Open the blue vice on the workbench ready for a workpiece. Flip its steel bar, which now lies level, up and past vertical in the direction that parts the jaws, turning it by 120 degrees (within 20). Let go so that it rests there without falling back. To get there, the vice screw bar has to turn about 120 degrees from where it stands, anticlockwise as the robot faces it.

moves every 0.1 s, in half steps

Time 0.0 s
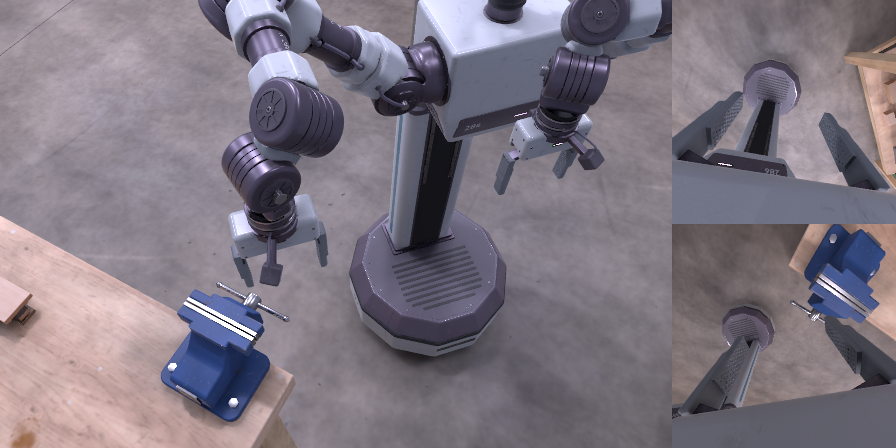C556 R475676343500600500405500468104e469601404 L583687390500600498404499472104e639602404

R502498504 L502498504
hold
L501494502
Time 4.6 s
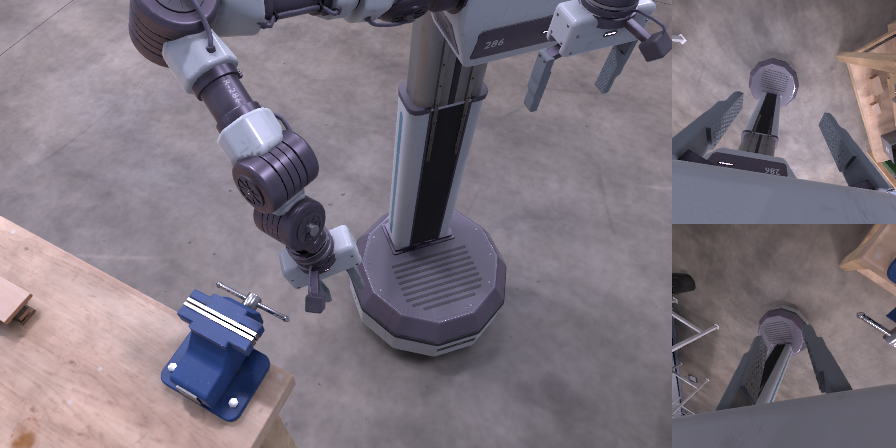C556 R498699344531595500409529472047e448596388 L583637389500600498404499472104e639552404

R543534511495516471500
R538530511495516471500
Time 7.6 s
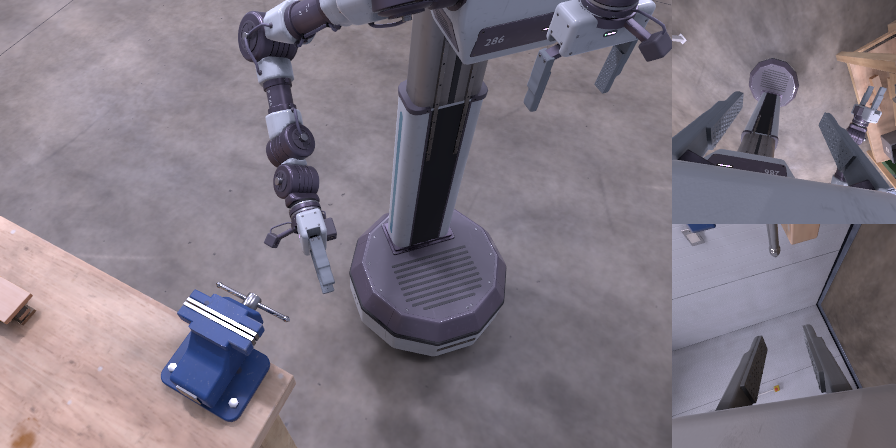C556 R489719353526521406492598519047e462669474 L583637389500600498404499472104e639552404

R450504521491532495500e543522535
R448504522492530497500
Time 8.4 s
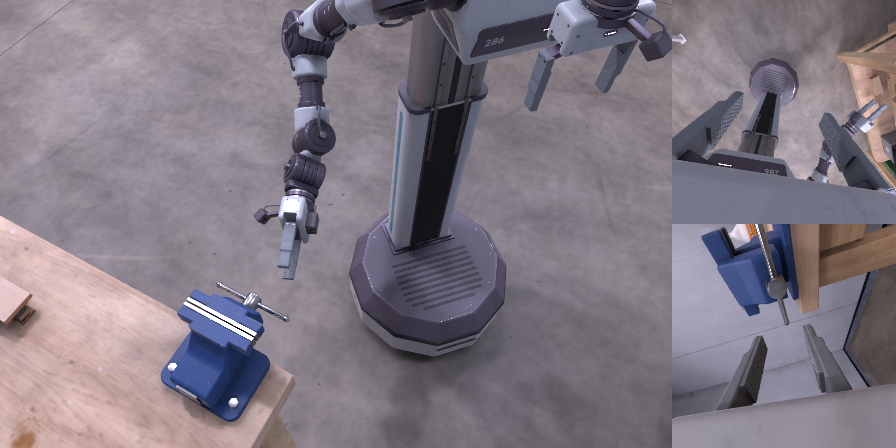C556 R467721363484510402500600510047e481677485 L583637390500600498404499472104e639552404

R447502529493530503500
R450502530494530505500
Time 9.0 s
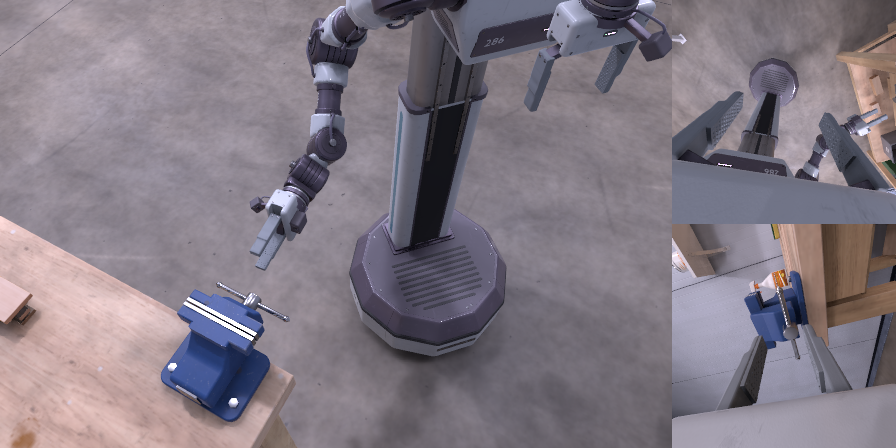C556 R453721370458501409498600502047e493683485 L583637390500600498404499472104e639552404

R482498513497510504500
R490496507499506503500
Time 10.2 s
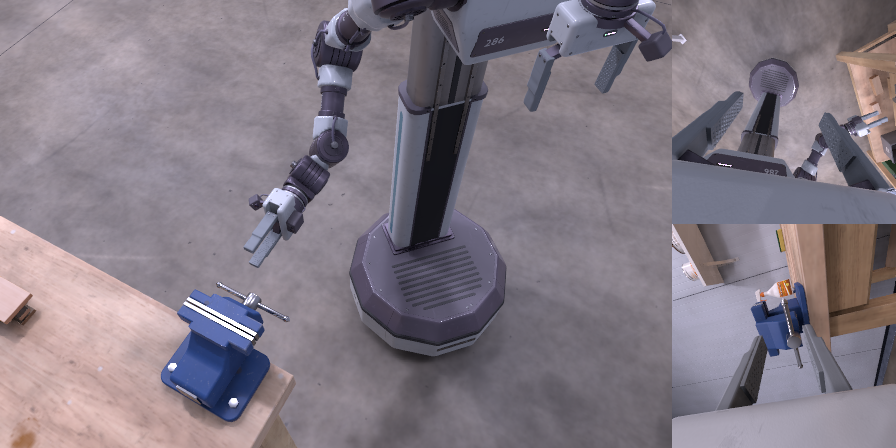C556 R450721371453500412497600502047e495684485 L583637390500600498404499472104e639552404

R496500495499500498478
R490502483
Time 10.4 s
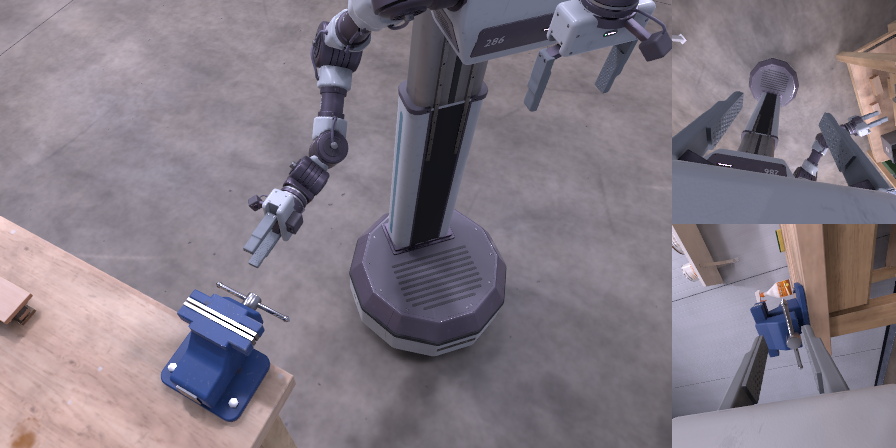C556 R449721370453500412497600501040e495685484 L583637390500600498404499472104e639552404

R482502471
R478504464
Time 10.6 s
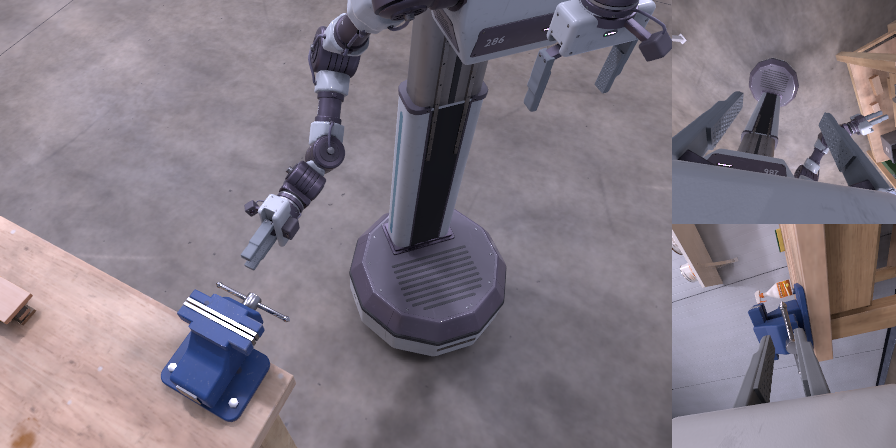C556 R447722367453500412497600501025e494686482 L583637389500600498404499472104e639552404

R477504460
R477504460
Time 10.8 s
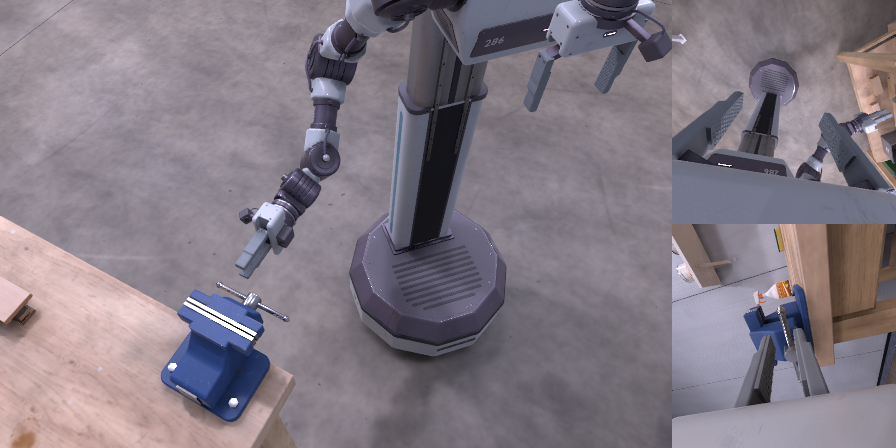C556 R445723362453500412497600501025e492688478 L583637389500600498404499472104e639552404

R477502460
R478500464
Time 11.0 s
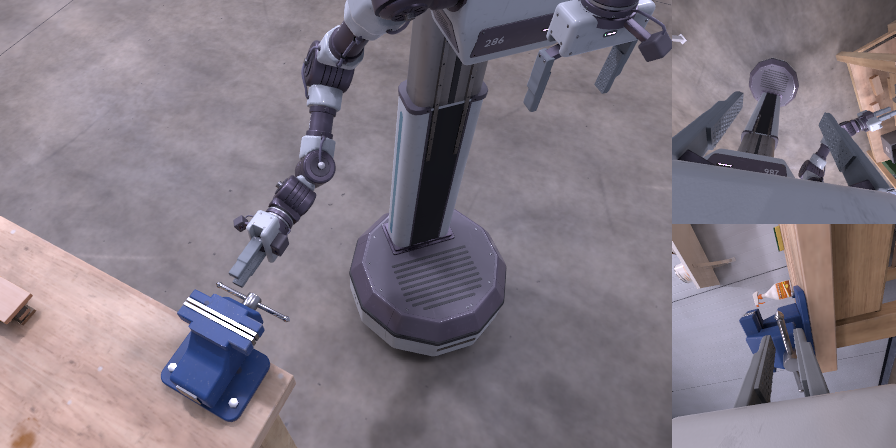C556 R442723358453500412497600501025e490689474 L583637389500600498404499472104e639552404

R481498469
R485498472
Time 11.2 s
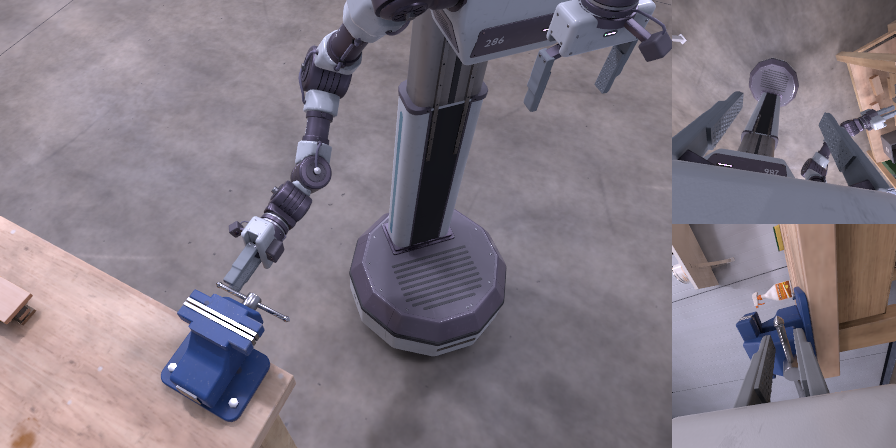C556 R440723355453500412497600501025e489690471 L583637389500600498404499472104e639552404

R489498476
R491498482
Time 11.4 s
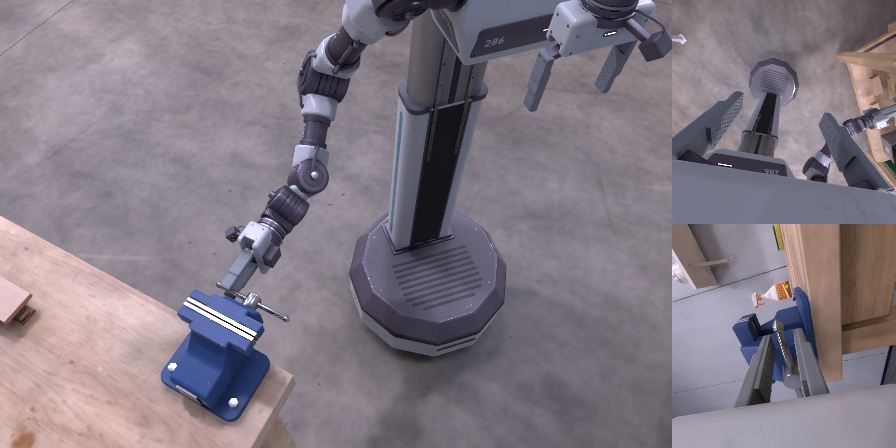C556 R439723352453500412497600501025e488691468 L583637389500600498404499472104e639552404

hold
R497496499
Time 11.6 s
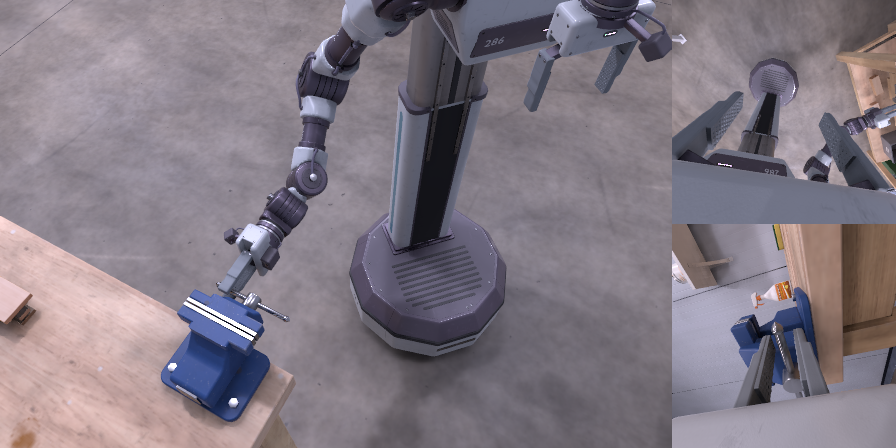C556 R438723351453500412498600501025e487691467 L583637389500600498404499472104e639552404

hold
hold
R502498504499500498500
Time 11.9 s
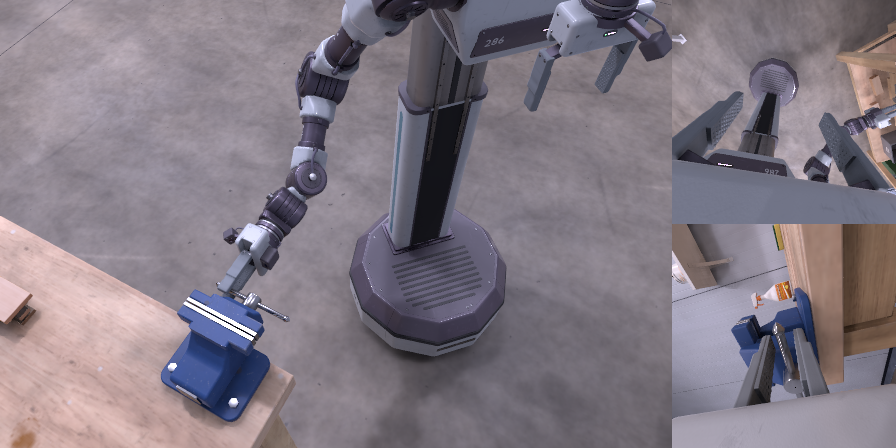C556 R438723351453500412498600501025e487691467 L583637390500600498404499472104e639552404

hold
hold
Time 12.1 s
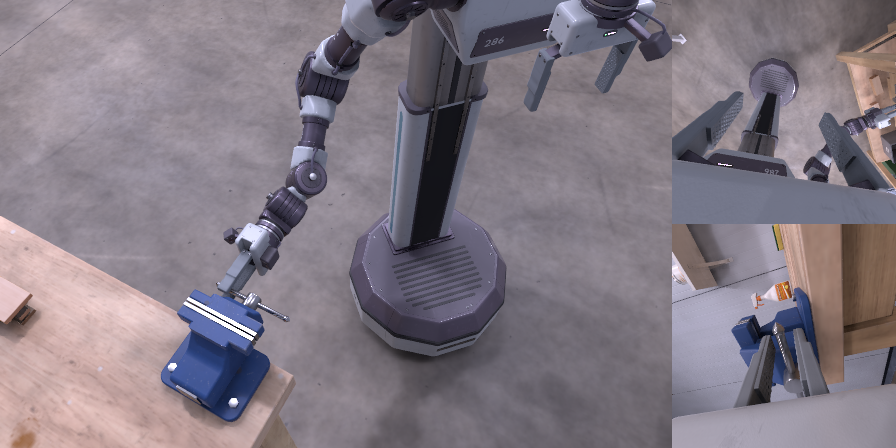C556 R438723351453500412498600501025e487691467 L583637389500600498404499472104e639552404

R503498501500500500475
R502498499
hold
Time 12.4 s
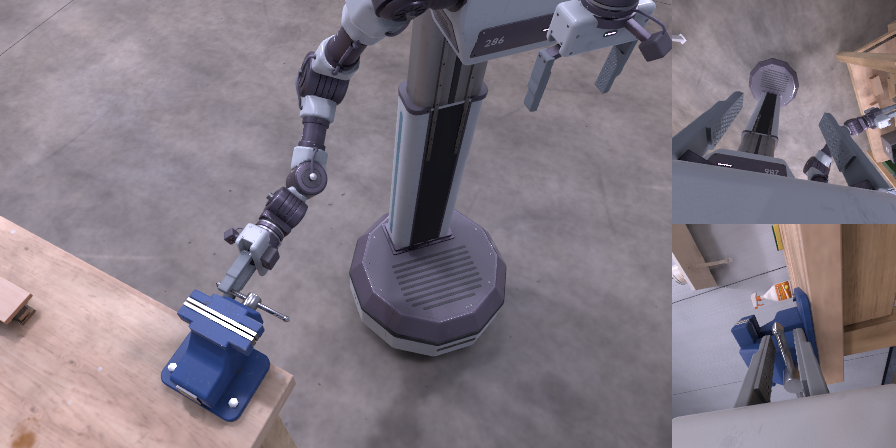C556 R438723351453500412498600501025e487691467 L583637390500600498404499472104e639552404

R500498500
hold
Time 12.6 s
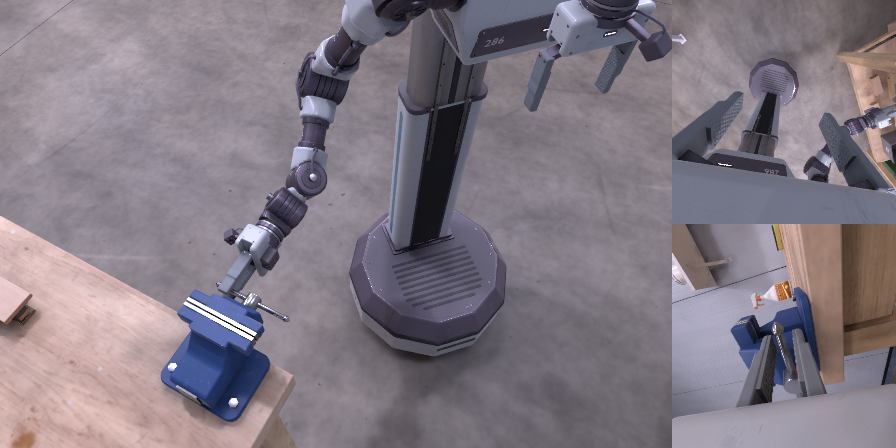C556 R438723351453501412498600501018e487691467 L583637389500600498404499472104e639552404

hold
hold
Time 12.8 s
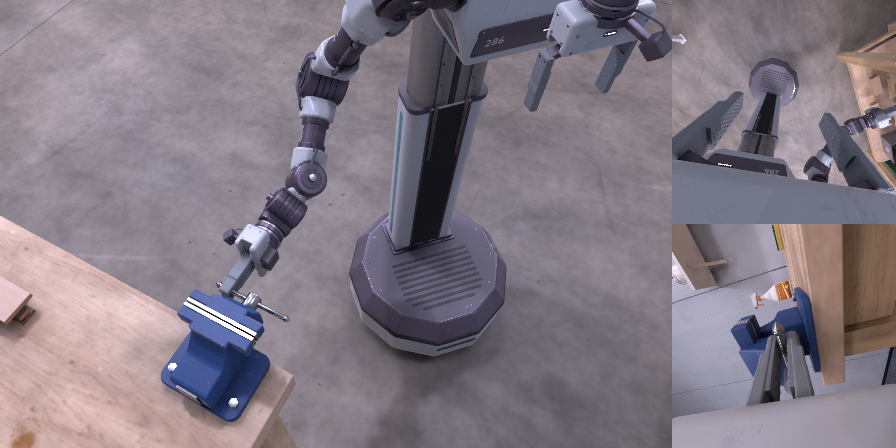C556 R438723351453500412498600501010e487691467 L583637390500600498404499472104e639552404

R501498502502500504500
R501494502503500507500e488496499
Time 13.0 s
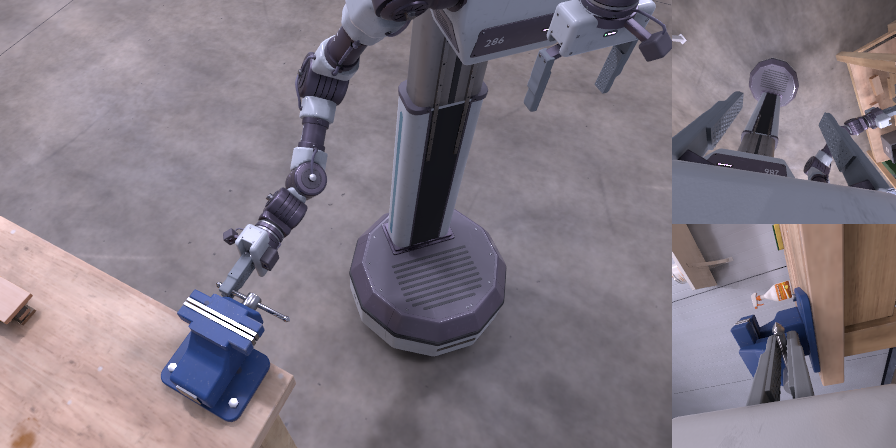C556 R438723351453500412498600502010e487691467 L583637390500600498404499472104e639552404

R501492502505500511500
R501488502508500516500
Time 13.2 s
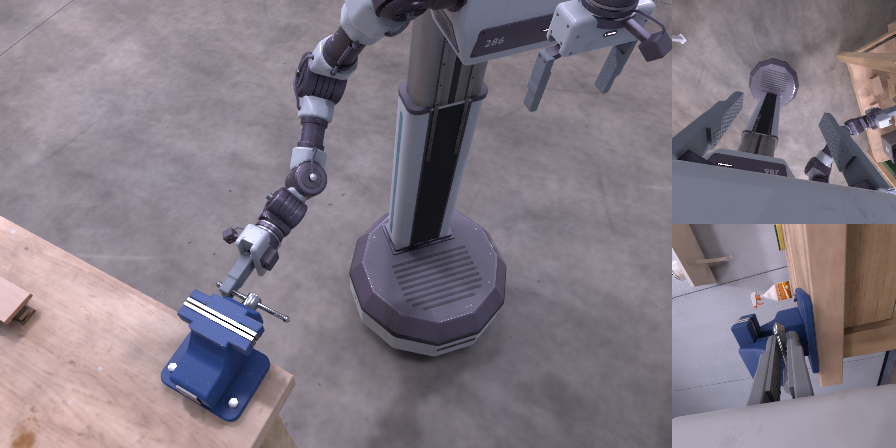C556 R438723351453500412494600504010e486690467 L583637390500600498404499472104e639552404

R502486504512500521500
R504484503514500524500
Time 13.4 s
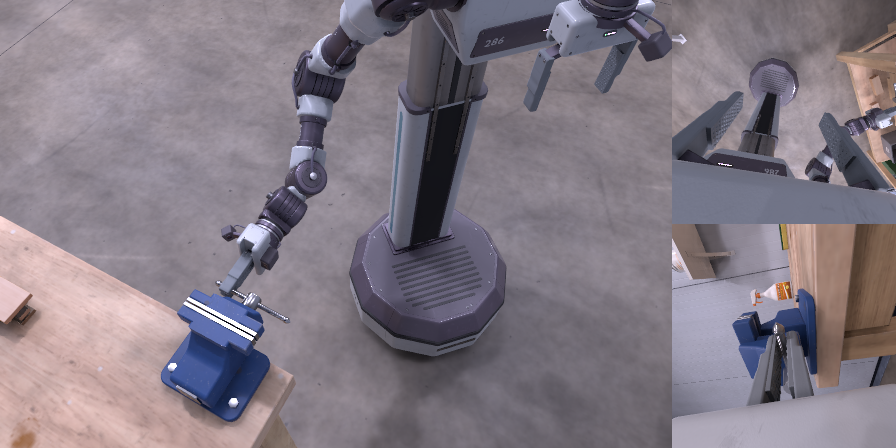C556 R438721351453501412487599508009e485690467 L583637389500600498404499472104e639552404

R504482503514500529500
R505482502514500529500
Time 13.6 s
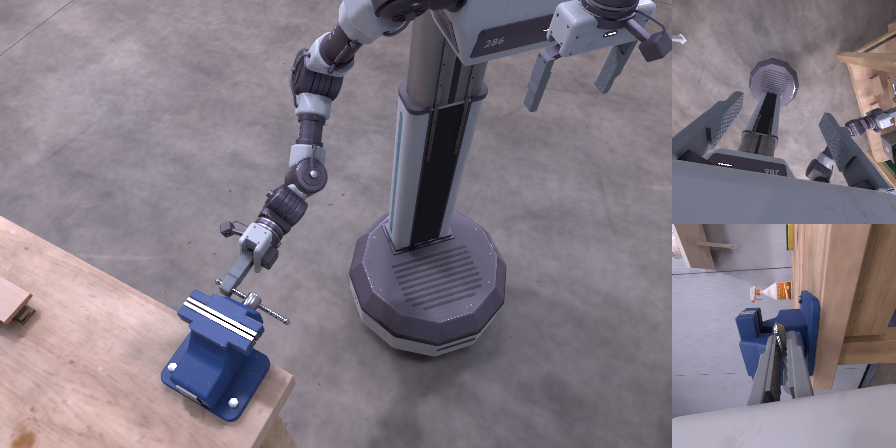C556 R438720351453501412477596513009e483689468 L583637389500600498404499472104e639552404

R505482502514500529500
R506482499516500530500
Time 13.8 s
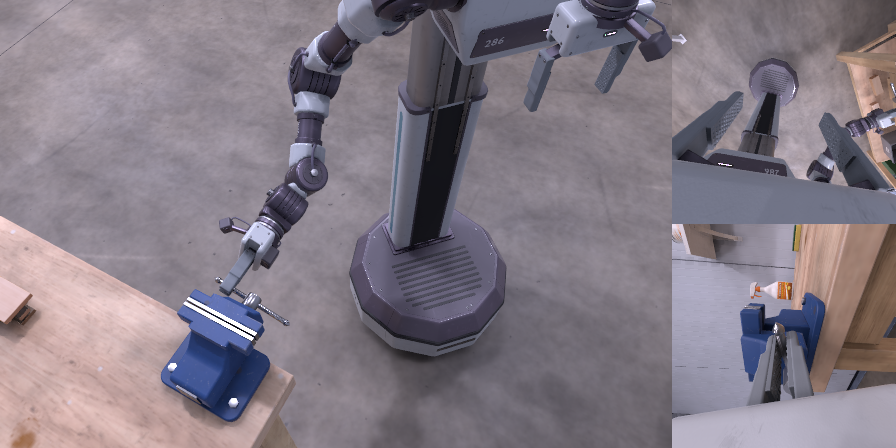C556 R439719350452500412467593518009e482688468 L583637389500600498404499472104e639552404

R507482501516500530500
R508482498514498531500
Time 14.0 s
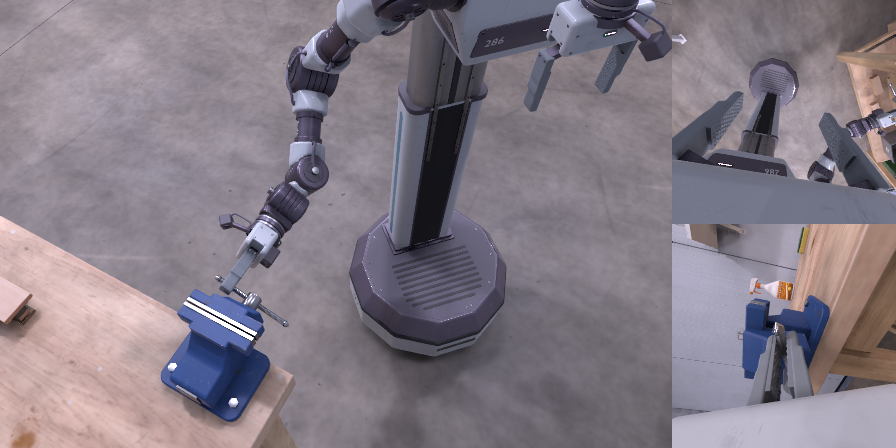C556 R439717350452501412457587524009e481687468 L583637390500600498404499472104e639552404

R508484498514498529500
R510484498516498530500
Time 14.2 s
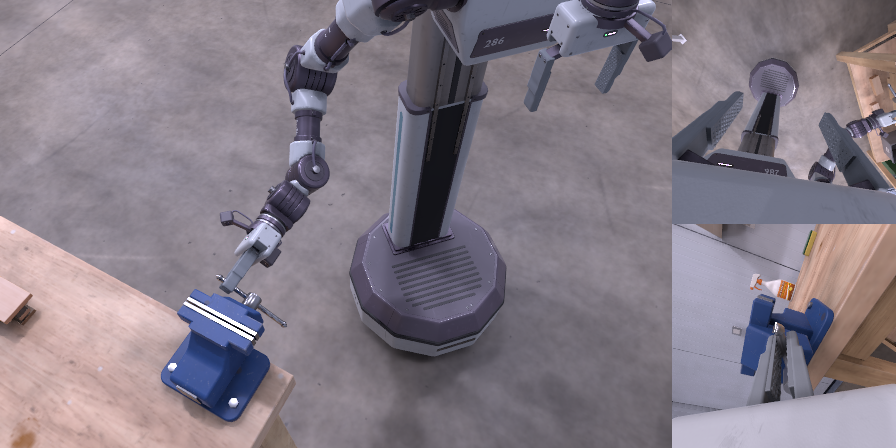C556 R440716350452500412448581528009e480687469 L583637389500600498404499472104e639552404

R511484499516500530500
R513484499516500530500
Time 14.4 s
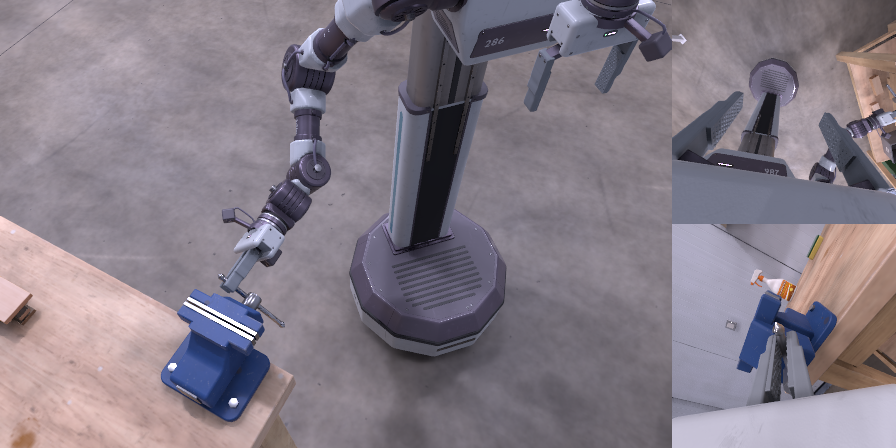C556 R441714349452501412440572533009e479686469 L583637389500600498404499472104e639552404

R513486499514498529500
R513486499514498529500
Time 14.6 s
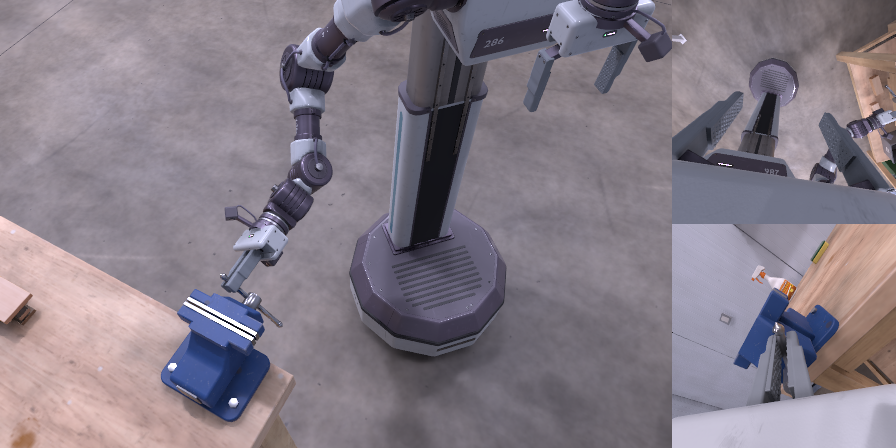C556 R442713349452501412433564537009e478686468 L583637389500600498404499472104e639552404

R514486498516500530500e486494493
R514488498516500530500
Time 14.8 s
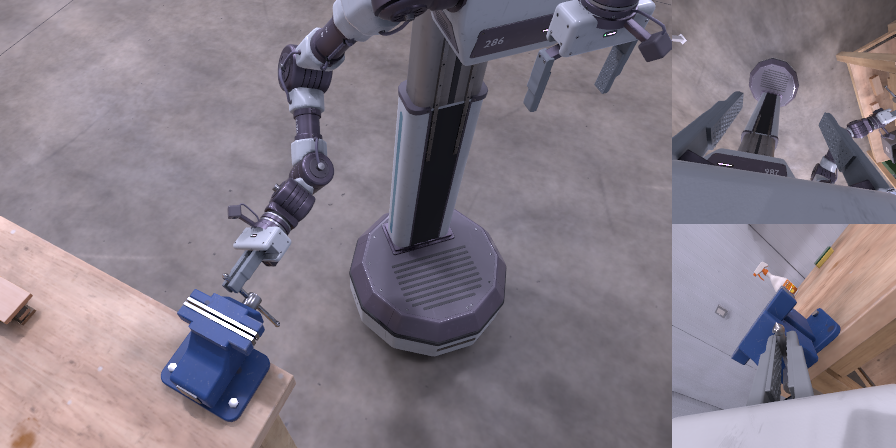C556 R443712348452501412426554541009e477685468 L583637389500600498404499472104e639552404

R514488498514498529500
R514490498514498529500
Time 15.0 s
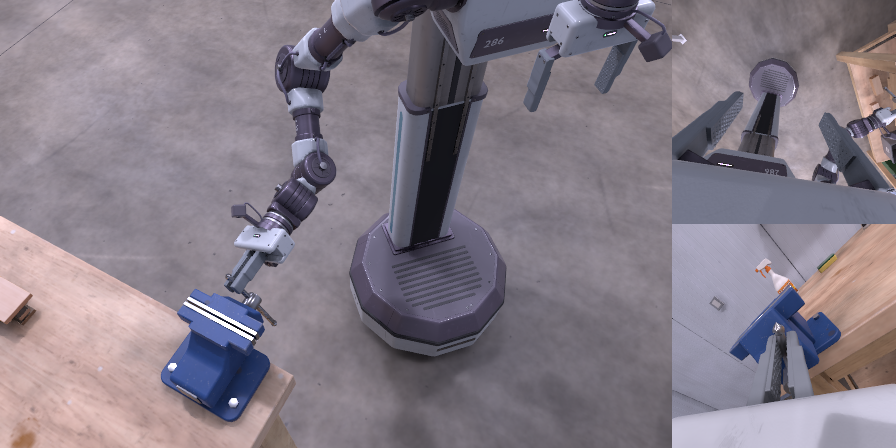C556 R444711348452501412421544543009e476685467 L583637389500600498404499472104e639552404

R515490495516500530500
R515490495516500530500
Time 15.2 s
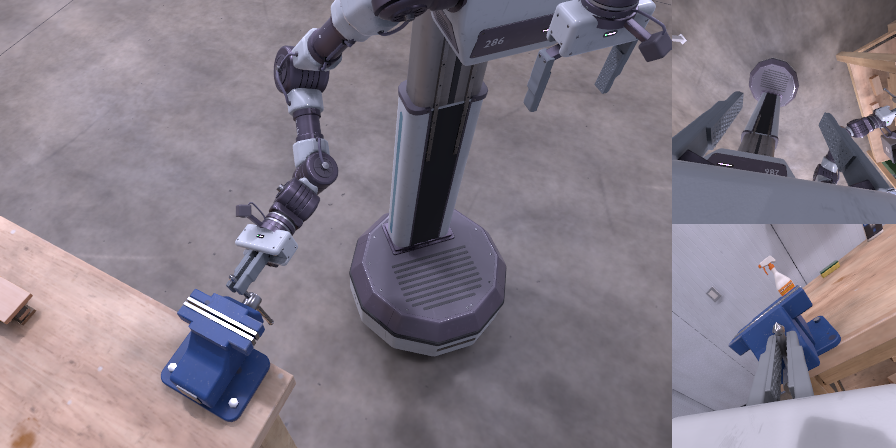C556 R445711347452501412417532546009e476685467 L583637389500600498404499472104e639552404

R515492495516498530500
R516492497514498529500
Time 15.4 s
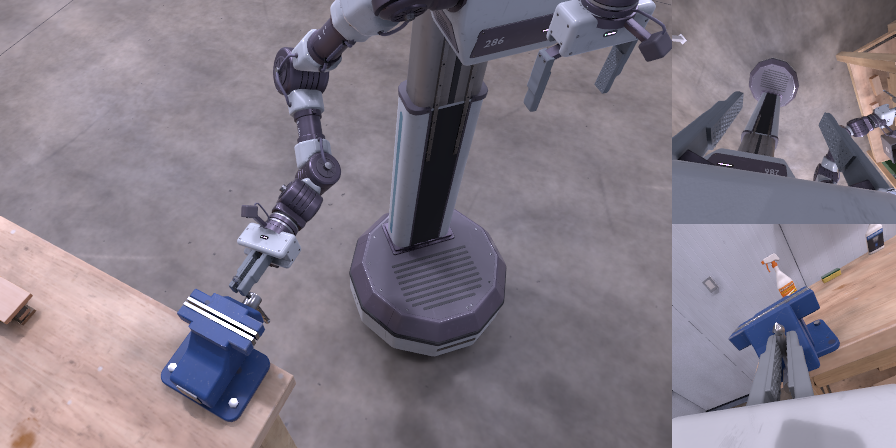C556 R447710346452501412414520547009e476685466 L583637389500600498404499472104e639552404

R516494497514500529500
R518494496514500531500
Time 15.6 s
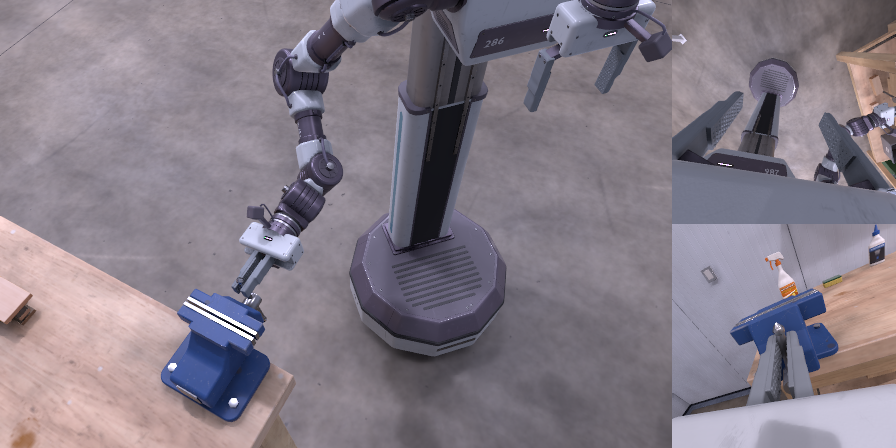C556 R448710346452501412413508548009e475685465 L583637389500600498404499472104e639552404

R518496496514500531500
R516496497514498529500
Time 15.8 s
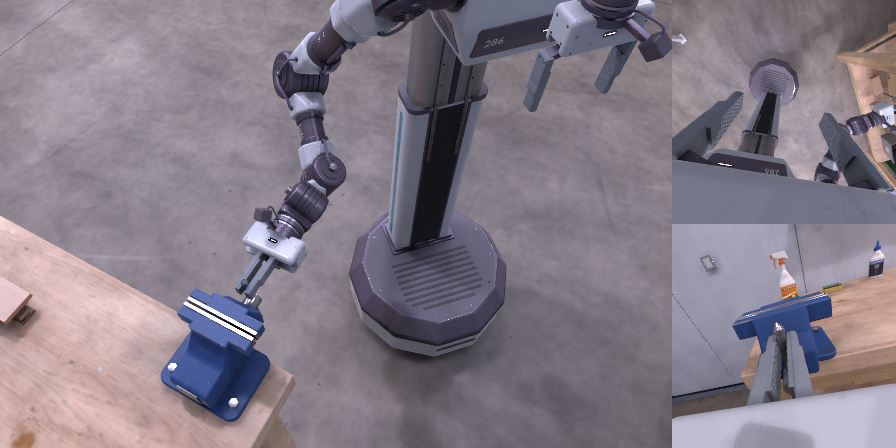C556 R449710345452500412412496548009e476686464 L583637389500600498404499472104e639552404

R515496495515498528500
R517498494516500530500
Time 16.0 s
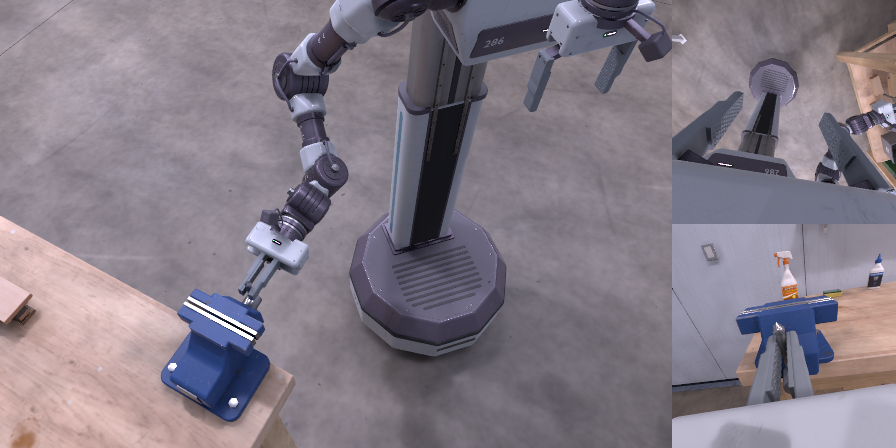C556 R451710344452500412413484547009e475686464 L583637389500600498404499472104e639552404

R518498496514500531500
R516500497514500529500
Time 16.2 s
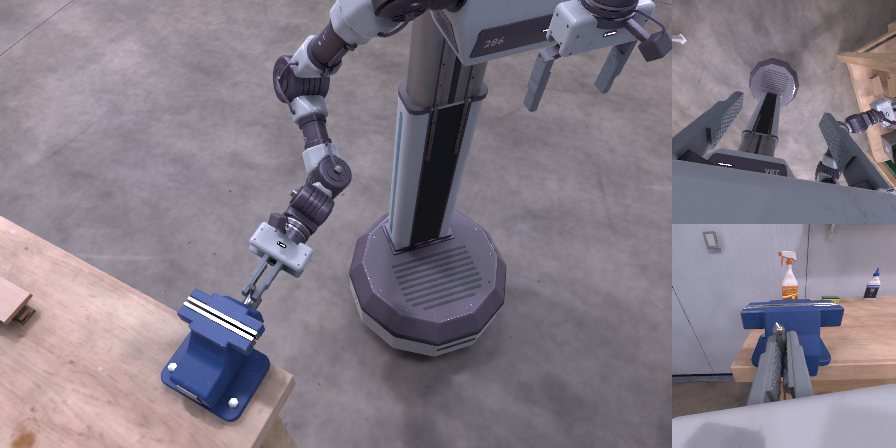C556 R452710344452500412416472546009e476687462 L583637389500600498404499472104e639552404

R516500497513498527500
R514500498512498525500
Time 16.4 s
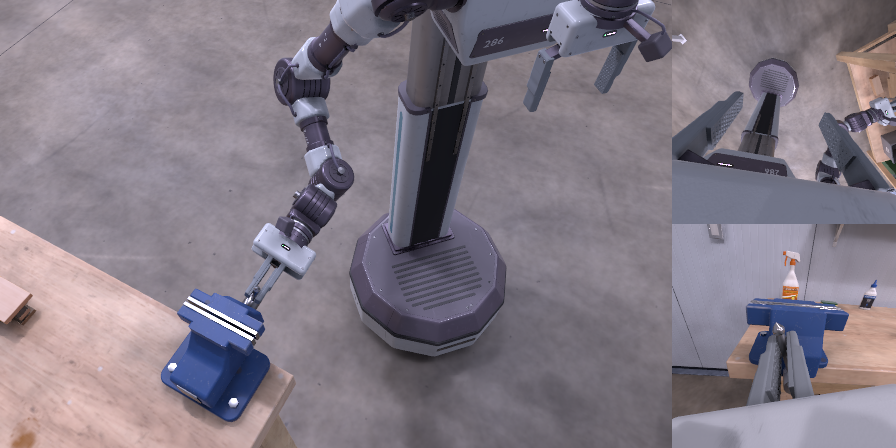C556 R453711343452500412419461544009e476687462 L583637389500600498404499472104e639552404

R513500499509500520500
R509500500507500514500
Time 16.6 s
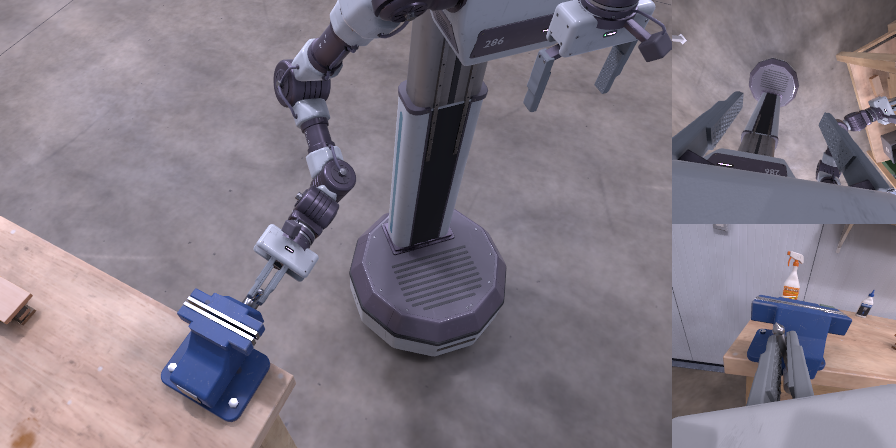C556 R454711342452500412422453542009e476688461 L583637389500600498404499472104e639552404

R507498501505500511500
R507498501503500507500
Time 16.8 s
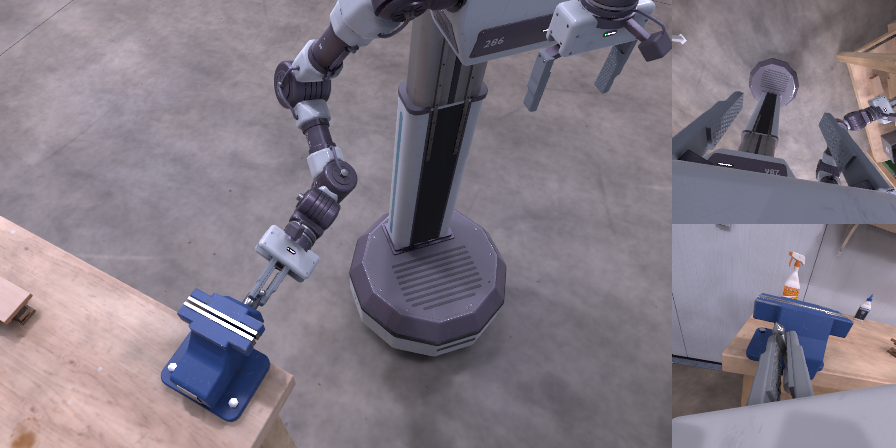C556 R455711342452500412424449541009e476688460 L583637389500600498404499472104e639552404

hold
R504496503
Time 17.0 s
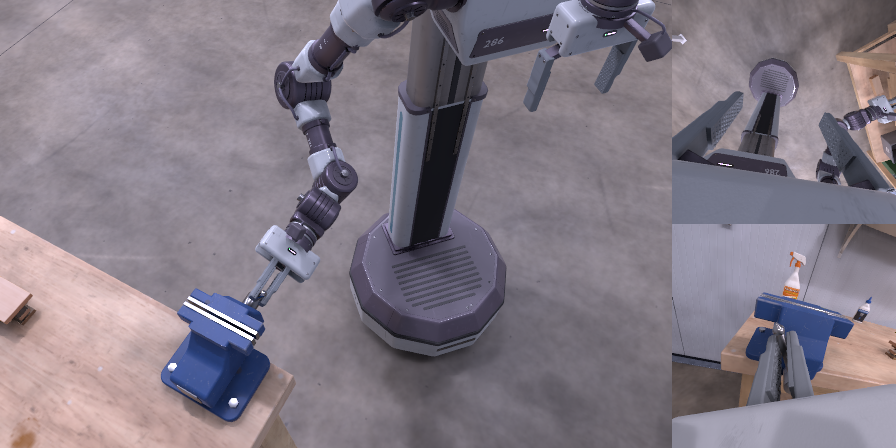C556 R455711342452500412425448541009e477688460 L583637389500600498404499472104e639552404

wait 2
R504496503500500500520
hold
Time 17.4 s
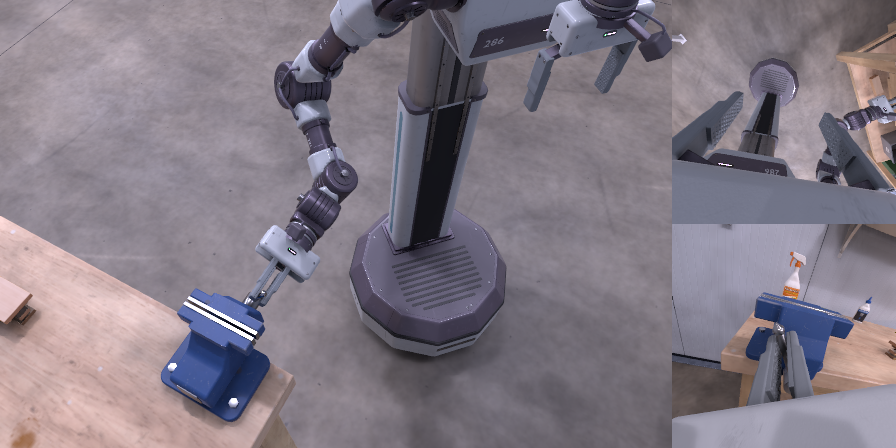C556 R455711342452500412425448541010e477688460 L583637389500600498404499472104e639552404

hold
hold
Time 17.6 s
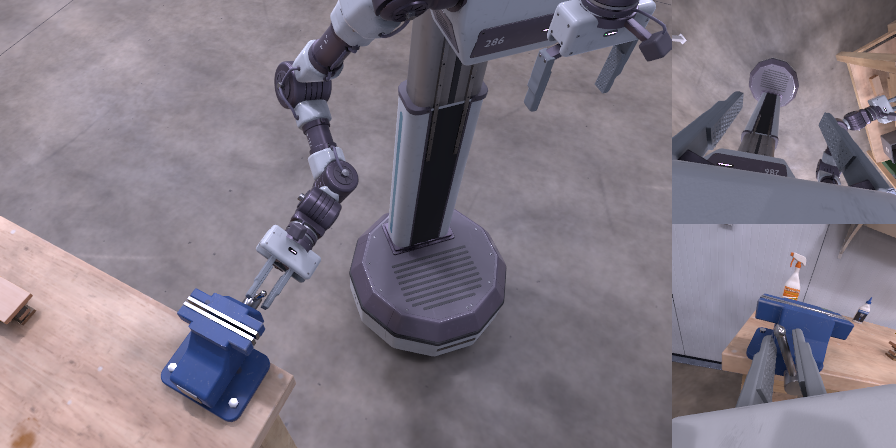C556 R455711342452500412425448541027e477688460 L583637390500600498404499472104e639552404

hold
hold
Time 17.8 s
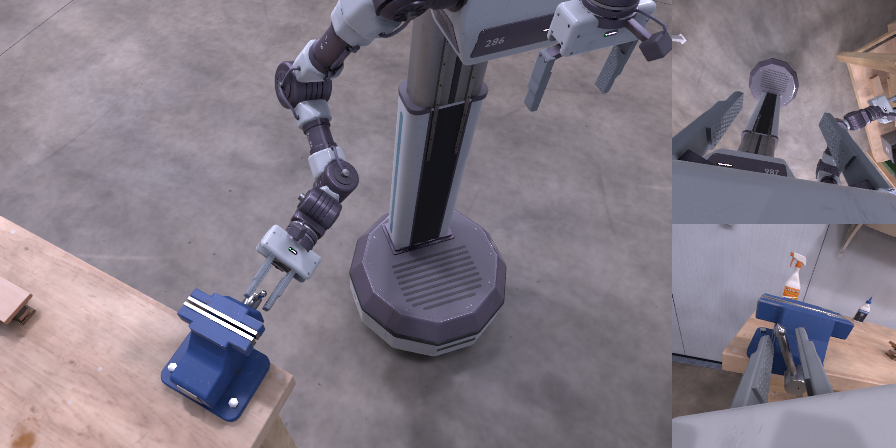C556 R455711342452500412425448541029e477688460 L583637390500600498404499472104e639552404

R502498504
R504498509
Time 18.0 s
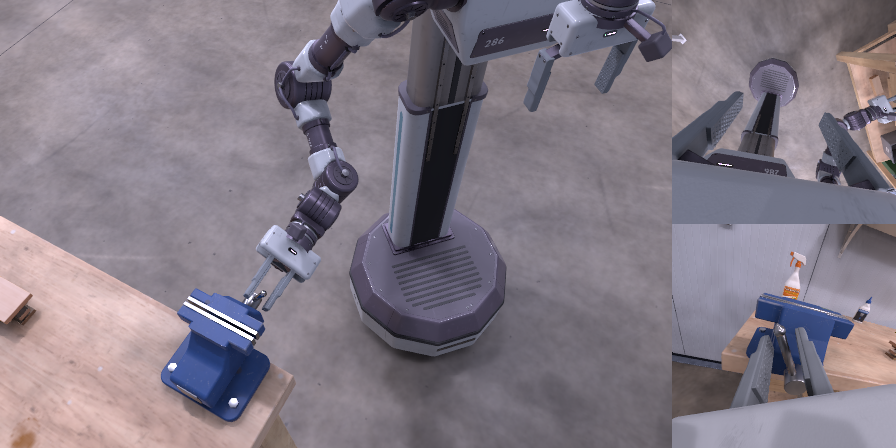C556 R455711342452500412425448541030e477688460 L583637389500600498404499472104e639552404

R509498518e497494508
R513498527
